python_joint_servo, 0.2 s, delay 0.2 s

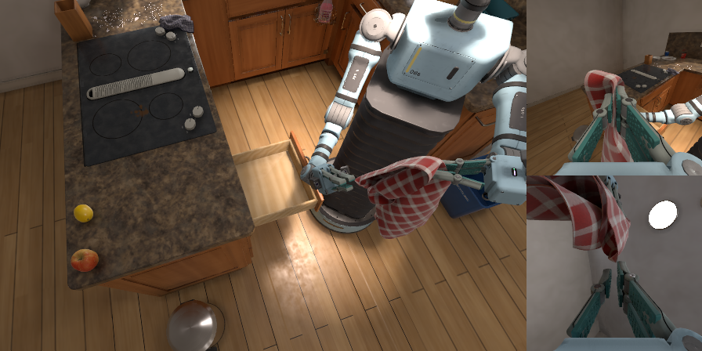R joints 35 -1 50 153 -74 -38, 548 -109 1286, 36 43 83, -54 -63 56, 9. L joints 74 7 72 80 -99 142, 520 39 1440, 16 -95 -26, -99 -15 -7, 3. Torso joints 503. Camera 923 -159 1970, -39 -20 -90, -45 89 0
right.servo_j([0.608, -0.010, 0.866, 2.675, -1.288, -0.663])
right.gripper.move(0.009)
left.servo_j([1.288, 0.119, 1.264, 1.400, -1.730, 2.477])
left.gripper.move(0.003)
torso.move(0.503)

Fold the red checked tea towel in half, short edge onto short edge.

right.servo_j([0.607, -0.010, 0.868, 2.675, -1.287, -0.662])
left.servo_j([1.321, 0.136, 1.243, 1.417, -1.740, 2.485])
left.gripper.move(0.000)
